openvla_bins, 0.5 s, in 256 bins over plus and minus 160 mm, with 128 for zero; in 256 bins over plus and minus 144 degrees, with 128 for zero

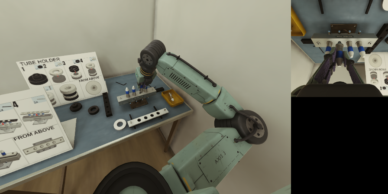R -24 -68 562, -20 33 92, -92 26 -30, 18. Base. Head -16 43. Camera 493, 0 -73 -68

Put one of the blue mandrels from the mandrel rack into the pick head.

122 120 141 128 128 128 0 128 128 128 128 128
